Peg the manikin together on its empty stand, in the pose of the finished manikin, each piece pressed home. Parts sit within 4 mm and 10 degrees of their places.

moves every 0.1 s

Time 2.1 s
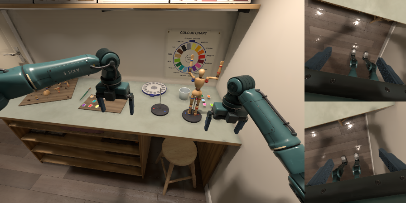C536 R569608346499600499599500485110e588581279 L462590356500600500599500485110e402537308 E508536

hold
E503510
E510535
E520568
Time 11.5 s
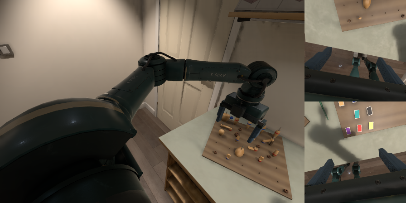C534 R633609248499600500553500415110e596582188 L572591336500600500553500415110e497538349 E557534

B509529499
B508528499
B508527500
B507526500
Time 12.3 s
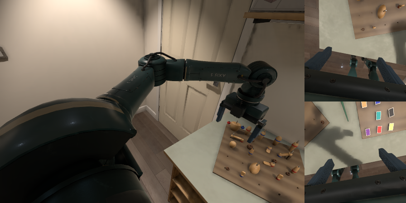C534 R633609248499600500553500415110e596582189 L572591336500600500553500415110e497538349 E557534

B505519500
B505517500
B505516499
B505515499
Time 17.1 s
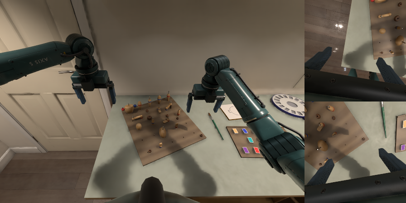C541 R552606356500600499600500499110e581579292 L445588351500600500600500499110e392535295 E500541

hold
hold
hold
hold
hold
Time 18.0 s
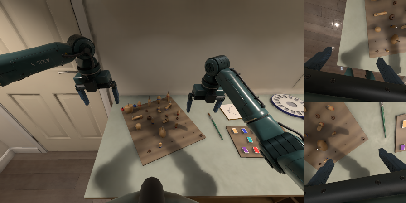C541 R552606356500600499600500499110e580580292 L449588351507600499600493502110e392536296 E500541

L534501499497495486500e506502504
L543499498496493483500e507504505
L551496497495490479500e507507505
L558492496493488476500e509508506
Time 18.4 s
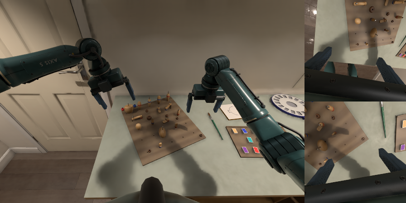C541 R552606356500600499600500499110e580579292 L468587350533594495594468515110e396538298 E500541

L563487497490486473500e511509507
L567480498486483470500e512510507
L569473499483480468500e513512507
L568465501479478467500e514513507
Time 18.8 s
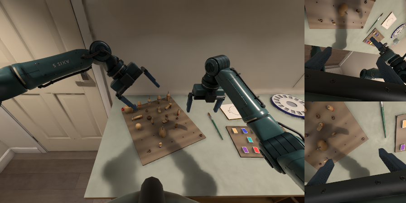C541 R552606356500600499600500499110e580579292 L492580349566574491570442541110e401542301 E500541

L565458506474477466500e516515507
L560453513469475465500e518517507
L553449520464474464500e518517506
L543451528459473464500e519518505
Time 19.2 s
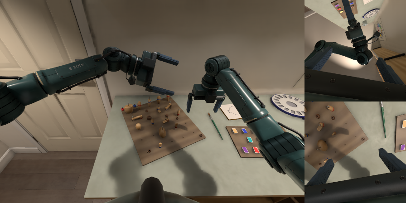C541 R551606356500600499600500499110e580579292 L517561354595530497519448583110e408548304 E500541

L532457536454473465500e520520504
L522465544450473466500e521520503
L513479549445474467500e521521502
L507493550443475469500e522518502
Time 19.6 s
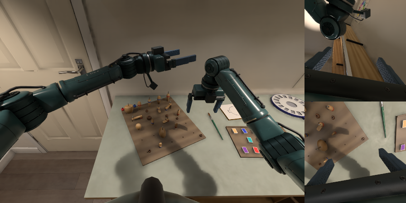C541 R552607356500600499600500499110e580579292 L528547373594489534471531590110e417555306 E500541

L505504545444477472500
L505511537446479475500
L505517528448479477500
L503522521450479478500e519496504
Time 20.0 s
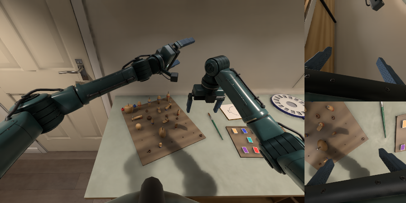C541 R552607356500600499600500499110e580580292 L530553387575500566474592530110e426558307 E500541

L502528514452479479500e519494504
L500531508455477480500e519494504
L498537501456476481500e518497503
L489541500457475483500e514498502
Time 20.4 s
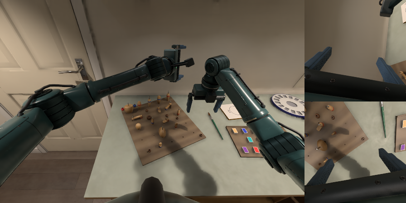C541 R552606356500600499600500499110e580579292 L531564389557526578500595469110e434556309 E500541

L477546501458475486500e509501500
L470547500461478489500e503504499
L471545495464482491500e500506498
L475540491467485492500e499506498
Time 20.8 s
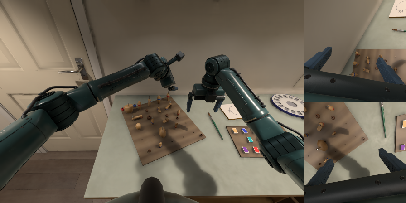C541 R552606356500600499600500499110e580579292 L519585388539564566534556425110e436558308 E500541

L481535486470488492500e499505498
L486529483473490493500
L489523483476492494500
L492519483479494495500
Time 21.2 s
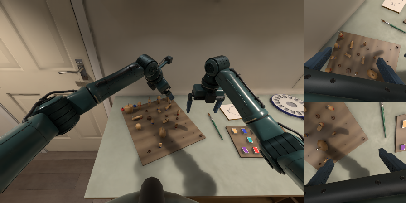C541 R552607356500600499600500499110e580580292 L513597381539582543549521416110e436560308 E500541

L494514484482495495500
L496510487486496496500
L497507490490497497500
L499504493493499498500
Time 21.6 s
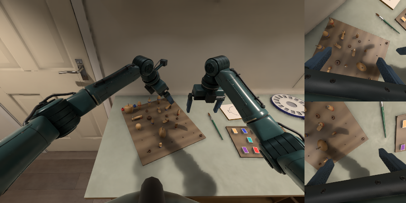C541 R552607356500600499600500499110e580580292 L512600376542586529555502416110e436562307 E500541

L499502496496500499500e499497501
L500500499
hold
hold
hold
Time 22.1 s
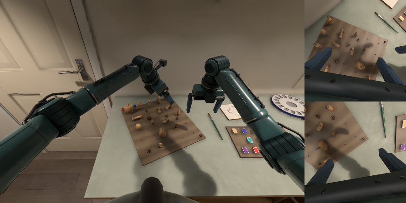C541 R552607356500600499600500499110e580580292 L512601375542587527554500416110e435562307 E500541

R500503500e500504500 L500503500e500503500
R500509500e500510500 L500509500e500509500
R500517500e500517500 L500517500e500516500
R500523500e500521500 L500523500e500521500
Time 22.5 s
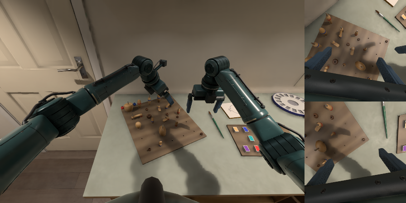C541 R552607356500600499600500499110e580579292 L512601375542587527554500416110e435561307 E500541

R500526500e500523499 L500527500e500524499
R500524500e500522499 L500524500e500523500
R500521500e500521500 L500521500e500521500
R500521500e500521500 L500520500e500521500
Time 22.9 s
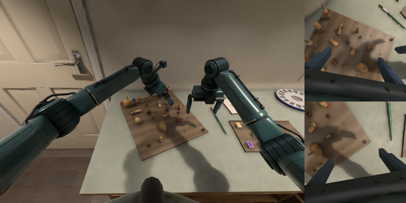C541 R552608356500600499600500499110e580580292 L512602375542587527554500416110e435562307 E500541

R500521500e500521500 L500521500e500521500
R500520500e500521500 L500520500e500520500
R500520500e500520500 L500520500e500520500
R500519500e500520500 L500519500e500520500
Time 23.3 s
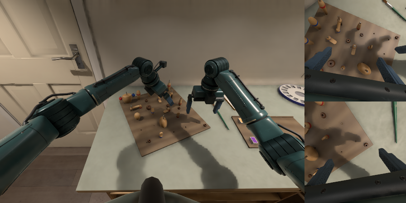C541 R552608356500600499600500499110e580579292 L512602375542587527554500416110e435561307 E500541

R500520500e500520500 L500520500e500520500
R500517500e500519501 L500517500e500519501
R500512500e500516502 L500512500e500515501
hold
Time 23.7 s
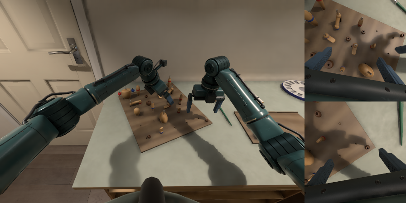C541 R552607356500600499600500499110e580580292 L512601375542587527554500416110e435562307 E500541

hold
hold
hold
hold
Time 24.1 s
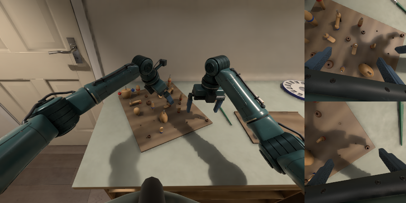C541 R552606356500600499600500499110e580580292 L512600375542587527554500416110e435561307 E500541

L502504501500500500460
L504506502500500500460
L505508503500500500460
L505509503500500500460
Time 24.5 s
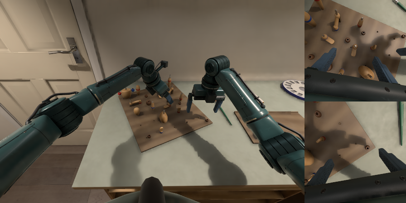C541 R552607356500600499600500499110e580580292 L513603376542587527554500416085e437562307 E500541

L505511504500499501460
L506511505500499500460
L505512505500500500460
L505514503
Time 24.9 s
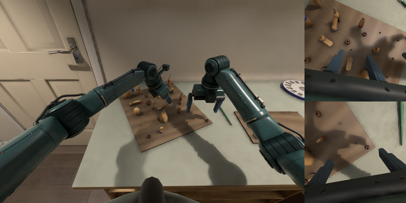C541 R552607356500600499600500499110e580580292 L516608378542587527555500416049e442563307 E500541

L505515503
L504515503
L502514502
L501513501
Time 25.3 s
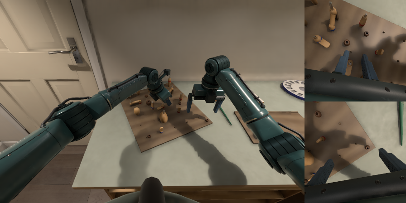C541 R552607356500600499600500499110e580580292 L517614379542587527555500416031e446564306 E500541

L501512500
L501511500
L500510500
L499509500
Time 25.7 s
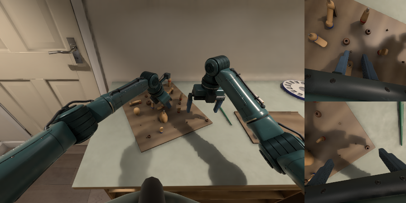C541 R552607356500600499600500499110e580580292 L517618379541587527555500416031e447566305 E500541

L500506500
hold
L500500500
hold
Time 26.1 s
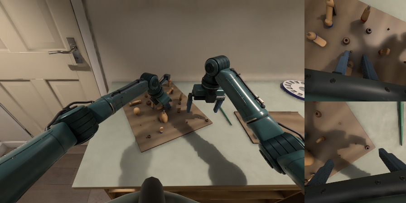C541 R552607356500600499600500499110e580580292 L517619379541587527555500416031e448566305 E500541

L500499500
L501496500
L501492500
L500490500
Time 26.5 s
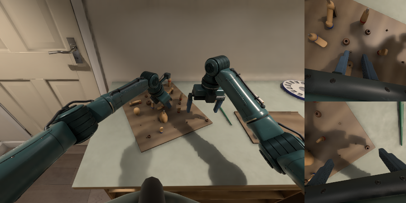C541 R552607356500600499600500499110e580580292 L518617379542587527555500416031e447566305 E500541

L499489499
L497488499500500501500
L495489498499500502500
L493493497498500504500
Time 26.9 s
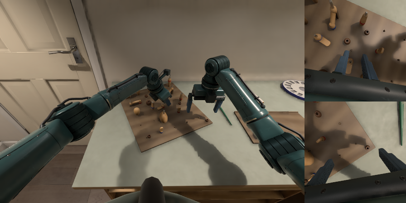C541 R552607356500600499600500499110e580580292 L516613378540588526555500416031e445564306 E500541

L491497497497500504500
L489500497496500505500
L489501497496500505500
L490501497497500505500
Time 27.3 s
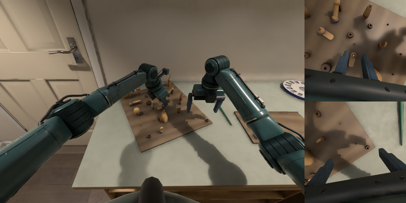C541 R552607356500600499600500499110e580580292 L512612377533592522555500416031e445562307 E500541

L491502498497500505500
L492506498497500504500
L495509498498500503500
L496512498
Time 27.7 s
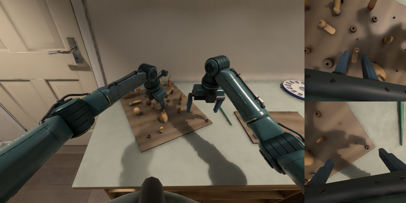C541 R552607356500600499600500499110e580580292 L509615376528594519555500416031e446562307 E500541

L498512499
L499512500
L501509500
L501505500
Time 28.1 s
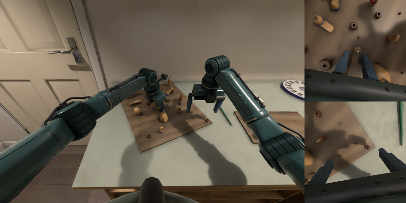C541 R552607356500600499600500499110e580580292 L509620376528594519555500416031e446564306 E500541

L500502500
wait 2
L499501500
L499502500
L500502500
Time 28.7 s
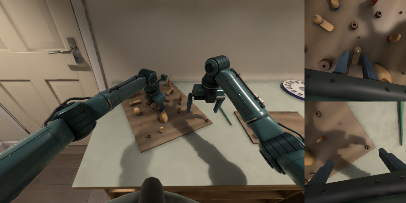C541 R552607356500600499600500499110e580580292 L508620376528594519555500416031e446564306 E500541

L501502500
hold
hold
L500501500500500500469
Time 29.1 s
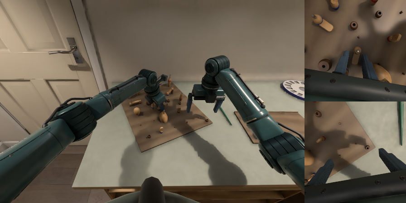C541 R552607356500600499600500499110e580580292 L509620376528594519555500416031e447564306 E500541

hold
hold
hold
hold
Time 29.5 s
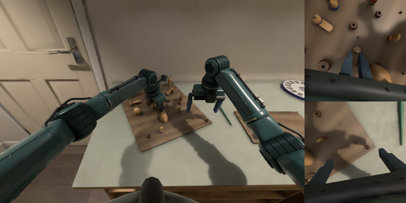C541 R552607356500600499600500499110e580580292 L509620376529594519555500416015e447564306 E500541

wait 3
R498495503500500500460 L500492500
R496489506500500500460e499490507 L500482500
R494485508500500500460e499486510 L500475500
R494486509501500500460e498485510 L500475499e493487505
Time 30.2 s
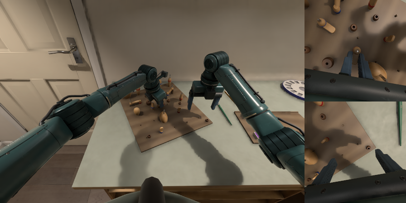C541 R550603358500600499600500499090e580576295 L508614376528594519555501416015e445562307 E500541

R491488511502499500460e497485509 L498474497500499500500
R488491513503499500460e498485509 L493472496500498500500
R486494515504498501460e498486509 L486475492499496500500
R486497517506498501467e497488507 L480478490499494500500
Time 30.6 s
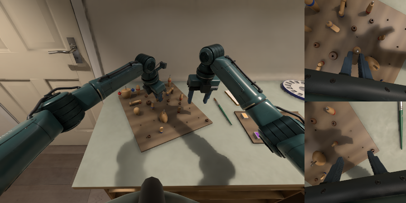C541 R546599363499600503600501501054e579570299 L505603374528594520558501418015e438558308 E500541

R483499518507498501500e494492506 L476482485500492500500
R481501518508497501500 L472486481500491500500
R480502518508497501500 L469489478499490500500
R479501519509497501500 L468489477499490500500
